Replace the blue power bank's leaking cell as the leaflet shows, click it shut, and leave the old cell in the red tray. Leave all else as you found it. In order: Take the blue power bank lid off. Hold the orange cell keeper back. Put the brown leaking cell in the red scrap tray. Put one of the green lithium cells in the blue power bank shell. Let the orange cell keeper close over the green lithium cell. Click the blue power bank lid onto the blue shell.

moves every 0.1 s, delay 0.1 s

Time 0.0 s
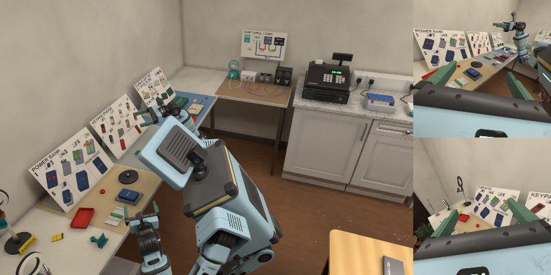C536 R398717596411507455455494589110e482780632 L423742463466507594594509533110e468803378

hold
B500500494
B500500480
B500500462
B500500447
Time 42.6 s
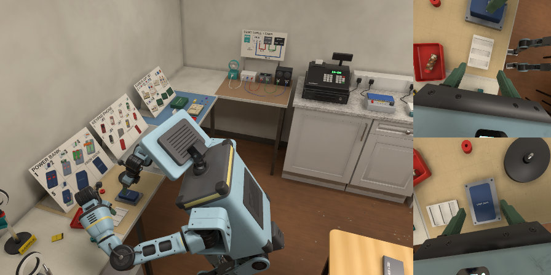C536 R388786533467594511532501595078e436749596 L373780486513591540595500470070e414763413

R508483497e502478499
R504493499e503486501
R501497500
R500500500
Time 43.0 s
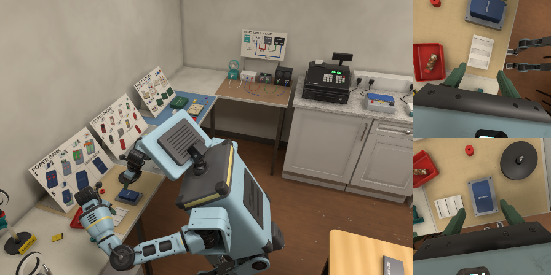C536 R392777532467594511532500595078e437739596 L373780486513591540595500470070e414763413

hold
hold
hold
hold
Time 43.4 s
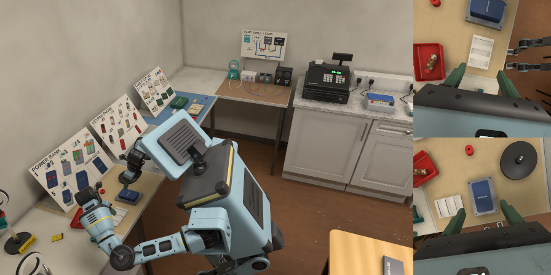C536 R392777532468594511532500595078e437739596 L373780486513591540595500470070e414763413

hold
hold
hold
hold
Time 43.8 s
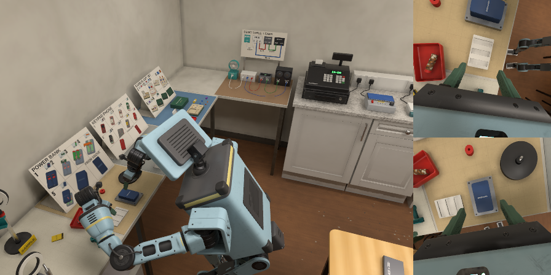C536 R392777532468594511532500595078e437739596 L373780486513591540595500470070e414763413

done
